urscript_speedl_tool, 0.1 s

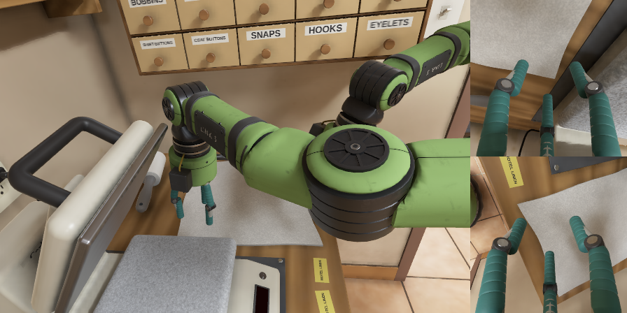R 110 388 398, -39 92 -9, -89 -40 -23, 60. L -119 403 409, -11 99 -3, 68 6 -73, 58. Camera 1363, -6 56 82, 99 11 0

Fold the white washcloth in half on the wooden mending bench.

speedl(in_tool([0.001, -0.003, 0.041, -0.06, -0.05, 0.11]), a=5) # right
rq_move(105) # right
speedl(in_tool([-0.001, 0.002, 0.022, 0.00, -0.02, -0.13]), a=5) # left
rq_move(110) # left
